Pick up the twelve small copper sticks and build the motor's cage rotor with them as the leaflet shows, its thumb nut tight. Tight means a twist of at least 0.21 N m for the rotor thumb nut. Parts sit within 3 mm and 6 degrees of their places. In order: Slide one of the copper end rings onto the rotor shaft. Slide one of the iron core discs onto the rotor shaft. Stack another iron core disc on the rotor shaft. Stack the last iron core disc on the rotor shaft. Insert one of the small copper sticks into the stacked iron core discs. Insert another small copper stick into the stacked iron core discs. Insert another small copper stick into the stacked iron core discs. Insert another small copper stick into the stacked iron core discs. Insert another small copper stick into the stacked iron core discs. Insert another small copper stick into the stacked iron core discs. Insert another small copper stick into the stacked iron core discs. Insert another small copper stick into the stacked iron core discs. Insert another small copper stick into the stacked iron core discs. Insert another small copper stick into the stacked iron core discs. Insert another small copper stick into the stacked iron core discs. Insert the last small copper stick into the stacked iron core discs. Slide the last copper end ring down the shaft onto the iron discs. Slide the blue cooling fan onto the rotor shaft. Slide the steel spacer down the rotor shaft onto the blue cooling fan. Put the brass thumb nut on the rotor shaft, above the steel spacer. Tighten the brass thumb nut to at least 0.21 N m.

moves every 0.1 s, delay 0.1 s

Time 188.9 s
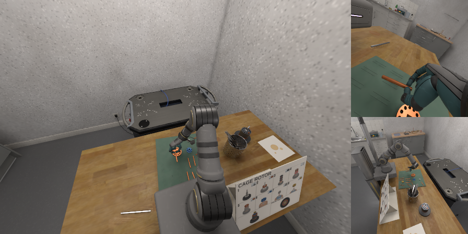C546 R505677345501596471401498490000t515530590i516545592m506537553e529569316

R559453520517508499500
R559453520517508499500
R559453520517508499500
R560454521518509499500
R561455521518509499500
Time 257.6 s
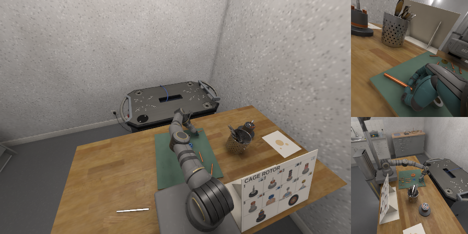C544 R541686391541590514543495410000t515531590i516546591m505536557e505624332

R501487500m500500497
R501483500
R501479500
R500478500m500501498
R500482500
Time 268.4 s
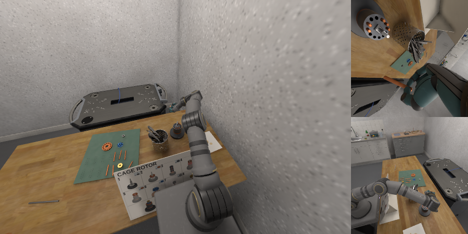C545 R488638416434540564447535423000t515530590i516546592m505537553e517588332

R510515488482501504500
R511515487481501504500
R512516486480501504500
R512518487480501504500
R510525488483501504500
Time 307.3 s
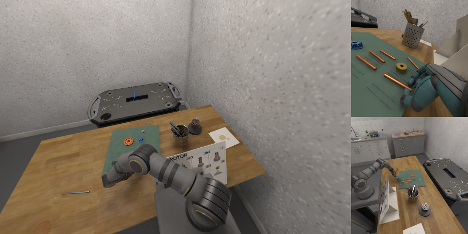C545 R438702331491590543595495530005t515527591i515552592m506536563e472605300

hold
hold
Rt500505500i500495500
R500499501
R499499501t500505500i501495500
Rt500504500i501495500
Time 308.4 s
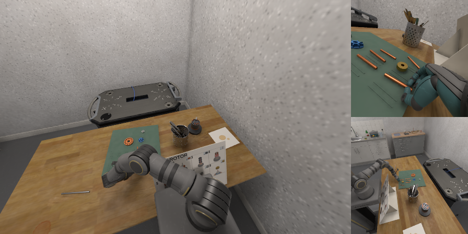C545 R438702330491590543595495530000t515530590i516546591m506536560e472606300

R503505496t500504499i500497499m500500497
Rt500502499i500498499
R501502498t499502499m500500497
R501500498t499503499i501497499
R501498499i501496499
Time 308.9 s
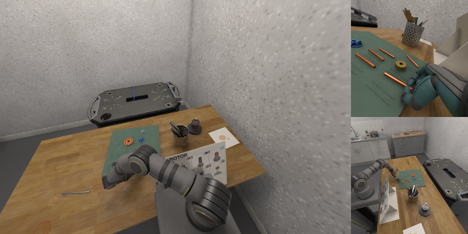C545 R438702330491590543595495530000t516531590i516546591m506536556e472606300

R501495499t499504499m500501498
R501492500i501495498
R501487501500501500500t499505497m500501498
R501483501t500503498i500497498
R501479500t500502499i500498499e503483499
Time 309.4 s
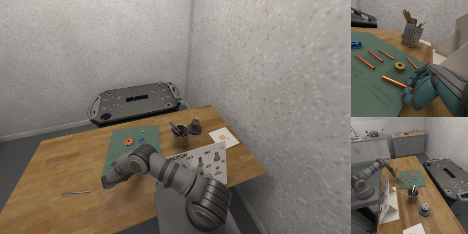C545 R438699329491590543595495530000t515531590i517546592m506537554e472603300

R500478500m500500501e503482498
R501483501i500498499m500500502
R500489501
hold
hold
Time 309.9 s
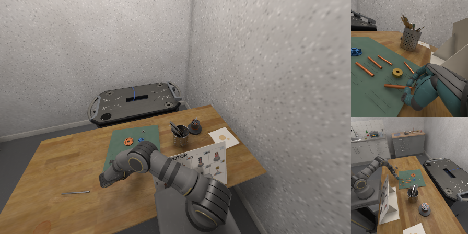C545 R438694329492590543595495530000t515530590i516546592m506537556e473599300

R501499500
Rm500499501
hold
R501501500
R501506501
R501512501
R500517501
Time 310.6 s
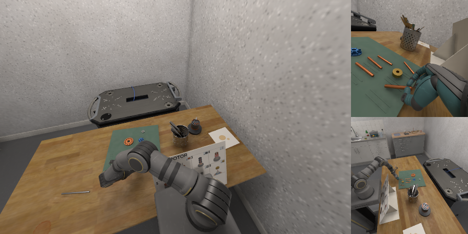C545 R439695329492590543595495530000t515530590i516546592m506536557e473600300

R500520500
R500519500
R501516500
R501510501500499501500
hold
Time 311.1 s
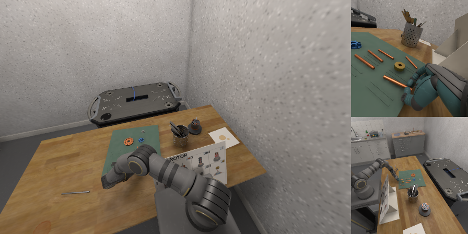C545 R438702329492590543595495530000t515530590i516546592m506536557e472605299

hold
R501501501i500497498
Rt501503499
Rt501504499i501496498m500501499
Rt501503499i501497498
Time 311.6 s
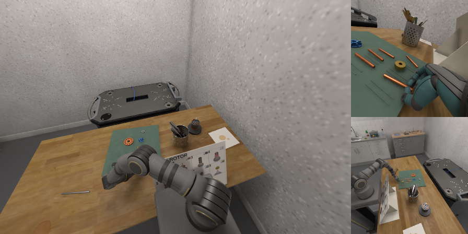C545 R438702329491590543595495530000t515530590i516546592m506537556e472605299

Rt500501500i500499500m500500499
Rt500499500i500501500m500499501
Rt499498500i499502500
Rt500497500
Rt500497500i500503500
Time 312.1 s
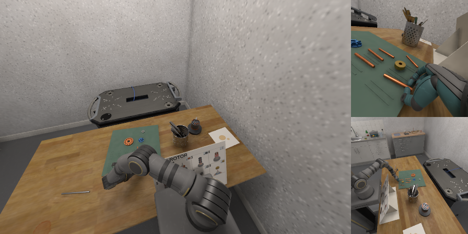C545 R438702329491590543595495530000t515529590i515548591m506536557e472605299

Rt500496500i500503500
hold
hold
Rt500498501
R501498500
R501494500
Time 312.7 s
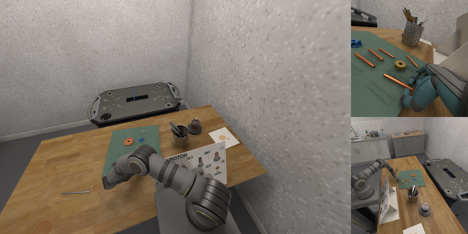C545 R438702329491590543595495530005t515526590i515551592m506536557e472605299

R501488499
R503480494500498500500t500501500i500501500m500500502
R505475489500497500500t500502500m500500504
R506472485500495500500m500500504
R506474485m500500503
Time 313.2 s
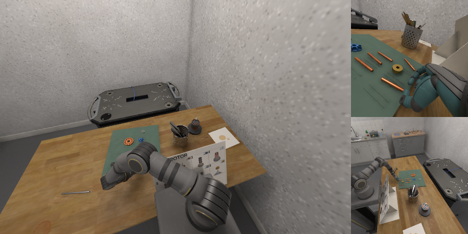C545 R439696327489590543594496533005t515526590i515551592m506536560e473598299

R504481489500497499500m499500502
R503489494500498499500
hold
hold
hold
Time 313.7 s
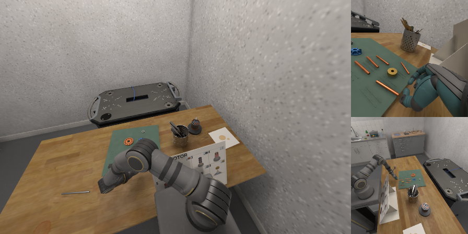C545 R440691324489590542593495536005t515527590i515552592m505536562e474593298

hold
R498505508500501500500
R495512514
R494520518500502500500
R494525516
R497525510
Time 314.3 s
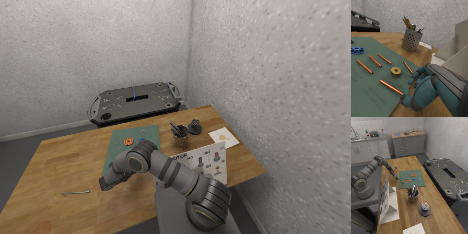C545 R439696328490590543594494534005t515527590i515552592m505536562e473599299

R498522505
R500515502
hold
hold
hold
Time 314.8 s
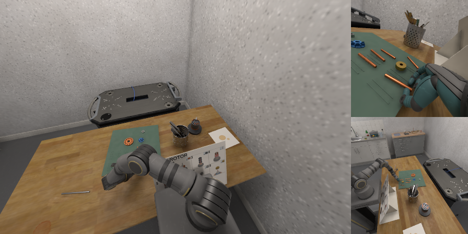C545 R438701329490590543594495534005t515527590i515552592m505536562e472604299

hold
R501500500499500501500t500502500i500497500
Rt499504500i500495500
hold
Rt499504500i500495500
Rt500503500i500495500
Rt501503500i501495500
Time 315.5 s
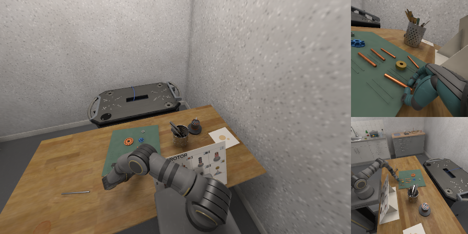C545 R438702329489590542594496534000t514531591i515547592m505536562e472604300

R500503501t501500499i501498499
R500506501t501503497i501496496m500501499
Rt501504496i501495495m501500497
R500503500i500495497
R501500500t500504499m500500497
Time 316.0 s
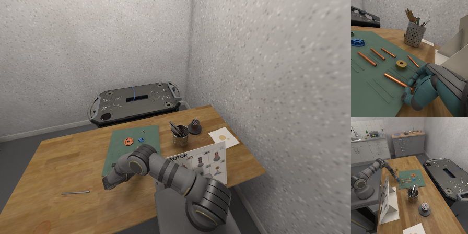C545 R438703329489590542594496534000t515530589i516546591m505536560e472605300

R501498500m500500497
R501495500
R500492500
R500487501m500500497
R501482501
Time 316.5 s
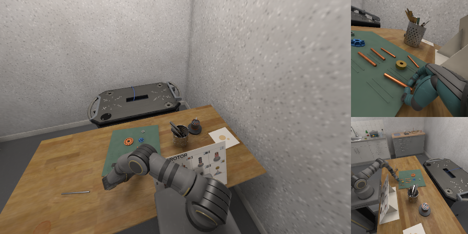C545 R438701329489590542594496534000t515530590i516546592m506536557e472603300

R501479501
R501478501
R501483500m500501499
hold
R501495500
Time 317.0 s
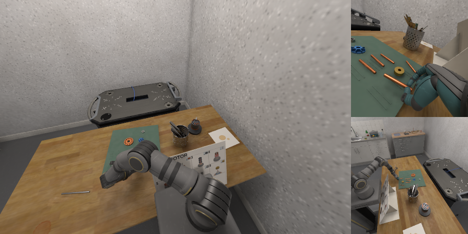C545 R438694329489590542594496534000t515530590i516546592m506537554e474598300

hold
hold
hold
R503487504500499499500
R507475508500498497500
R517464519500495491500
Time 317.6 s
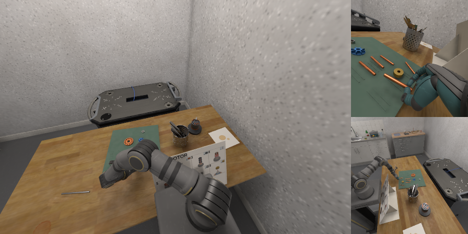C545 R438692329489590542594495535000t515530590i516546592m506537553e475595300

R528460530499492485500
R537458540499489480500
R542458545498487477500
R544458548499486476500
R545458548499486476500
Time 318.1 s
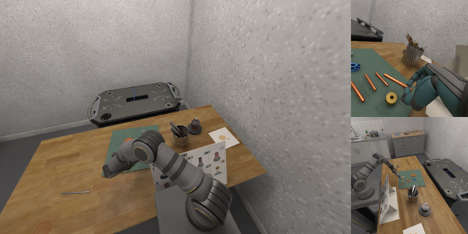C545 R450678341503592540586477546000t515530590i516546592m506537553e482584304

R545458549499486476500
R545458548499486476500
R546458548499486476500
R546458548499486475500
R546458548499487475500
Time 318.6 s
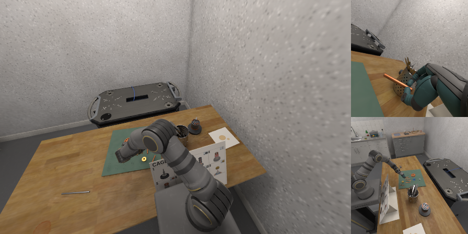C545 R467662360523588541565454561000t515530590i516546592m506537553e491574306

R546459548499487475500
R546459548499486476500
R546459548499486476500
R546459548499486476500
R546459547499486476500
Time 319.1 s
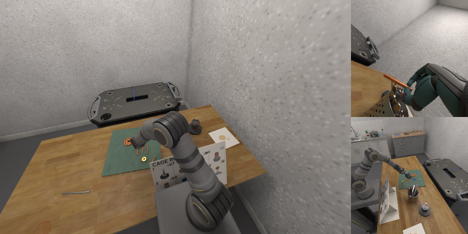C545 R484646378542578546536439571000t515530590i516546592m506537553e501566305

R546460547499486476500
R546460547499486476500
R546461545499485476500
R545463544499485476500
R544467541499484477500
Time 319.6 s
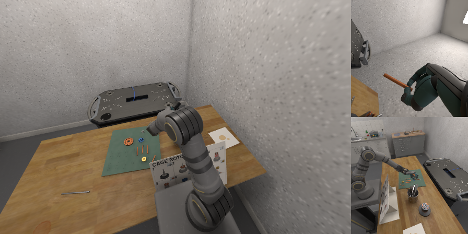C545 R501631396555563554502434575000t515530590i516546592m506537553e509561304

R542471539500483478500
R540476536500482479500
R539480532500481480500
R537485529499480480500
R536489525499479481500
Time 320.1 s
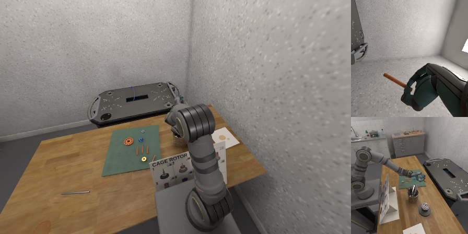C545 R517620410558547567467439572000t515530590i516545592m506537553e516559304

R533495521499478482500
R531499518499477483500
R529504514499477484500
R527508511498476485500
R525513507498476486500
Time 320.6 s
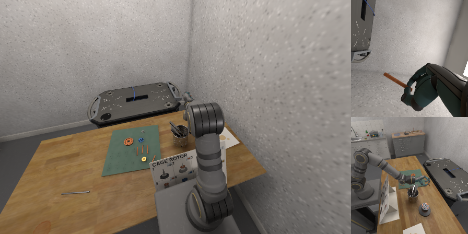C545 R528618418547535581435452558000t515530590i516545592m506537553e523560307

R522518504498475487500
R520522501498474488500
R518525499497474489500
R517526497497473489500
R516528496497474489500
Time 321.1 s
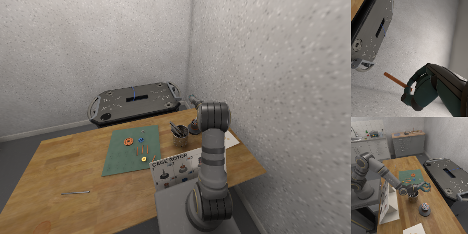C545 R536624420524531592413466535000t515530590i516545592m506537553e531565314

R516528495497474489500
R516529495497474490500
R516529495496473490500
R516529495496473490500
R516528496496474489500
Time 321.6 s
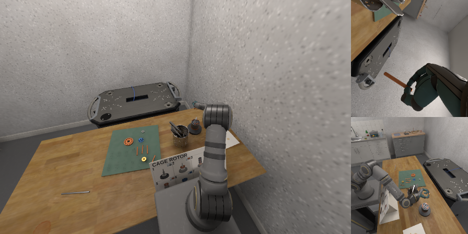C545 R541635419497533594402480504000t515530590i516545592m506537553e538575323

R516528496497474489500
R516528496497474489500
R515529496497475490500
R514534496497477491500
R511539497498481493500
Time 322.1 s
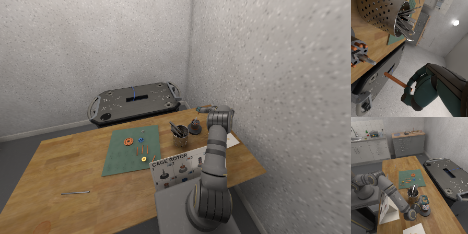C545 R546646417471539587405493471000t515530590i516545592m506537553e546591330

R507541498499487495500
R504537499
R502526499
hold
hold
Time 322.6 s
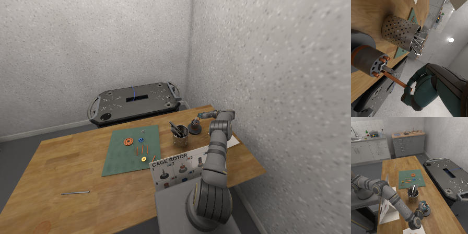C545 R548659416460542582410497457000t515530590i516545592m506537553e551604332

hold
hold
hold
hold
hold
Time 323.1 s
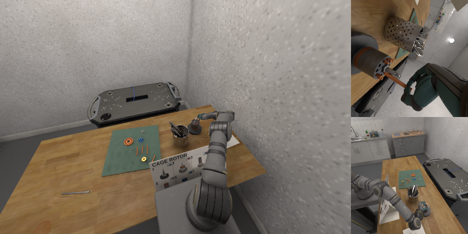C545 R548660416461542582409498458000t515530590i516545592m506537553e551604332

R499500500
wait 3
R499500502
R499501504
R499503504
R499505503
R500508502
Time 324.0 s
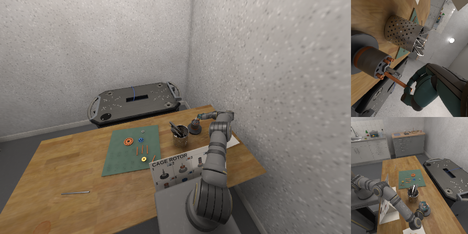C545 R548661417461542582409498458000t515530590i516545592m506537553e551606332

R500510500
R500510500t499505497i501496497m500501499
R500508500
hold
hold
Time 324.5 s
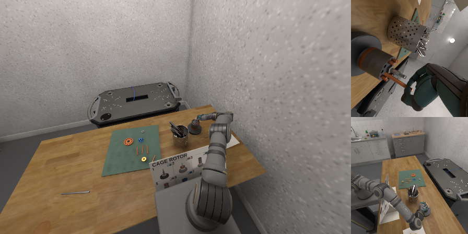C545 R548665417461542582409498458000t514530590i516546592m505538553e551609332

hold
R499500500
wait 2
R500501500
R500501500
R500502500
R500502500
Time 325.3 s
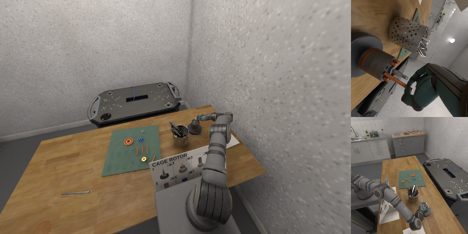C545 R548665417461542582409498458000t514530590i516546591m505538552e552610332

R499503500
R500504500
hold
hold
hold
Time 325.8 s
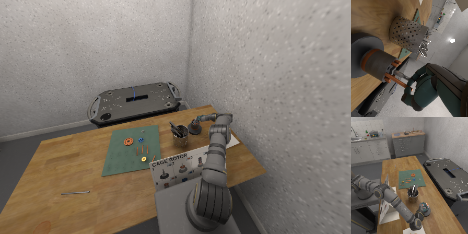C545 R547667417461542582409498458000t514530590i516546591m505538552e552611332

hold
R500500499501500500500
R500501498502500500500
R500502498503500501500
R500503498504500501500
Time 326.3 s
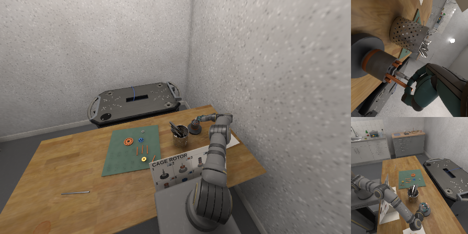C545 R548667417461541582409498458000t514531590i516546591m505538552e552610332

R500503498505500501500
R500505497505500501500
R500511498
R500516498
R500515499
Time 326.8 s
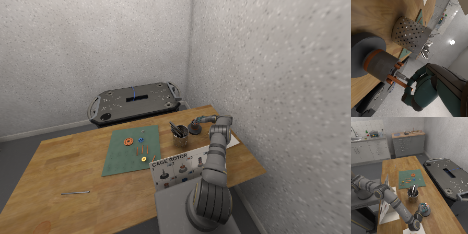C545 R548669416460536584409499458000t514531590i516546591m505538552e552612332

hold
Rt501504498
hold
hold
hold
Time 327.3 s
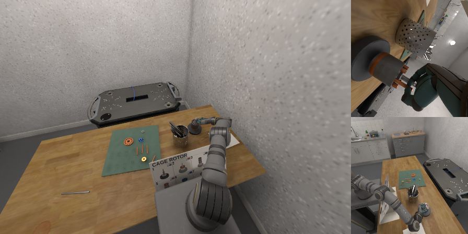C545 R548672416460535585409499458000t514531590i516546591m505538552e553614332

Rt500502499i500498499
Rt499500500i500499500
Rt500499500i500501500
Rt500498500i500502500
Rt500497500i500503500
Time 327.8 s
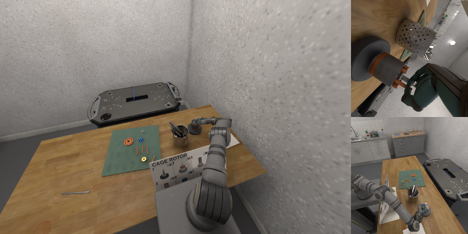C545 R548672416460535585409499458000t514530590i516546592m505538552e553614332

Rt500497500i500503500
Rt500496500i499506500m500499504
Rm500499505
Rt501498500
Rm500500505
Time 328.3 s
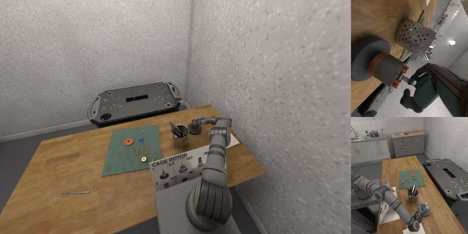C545 R548672416460535585409499458007t514525590i515553591m505537556e553614332

R500494500m500500505
R500485501
R500476501
R500469501m500500501
R500472500
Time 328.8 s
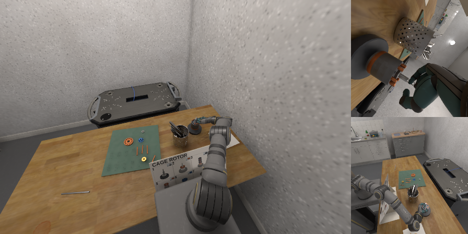C545 R548668416460535585409499458008t515525590i515554591m506537562e552610332

R500480500
hold
hold
hold
hold
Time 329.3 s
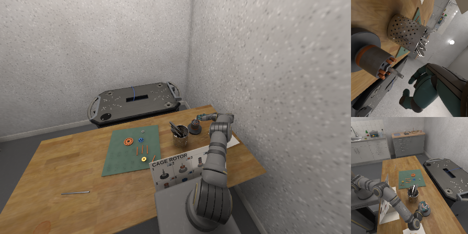C545 R548662416460535585409499458008t515525590i515554592m506537562e551606332

R498495500499504502500t500502500i500498500
R496491501498508504500
R493484503497514507500
R491480504497518508500i500499499
R489476504496521510500t500503499i500497498m500500498
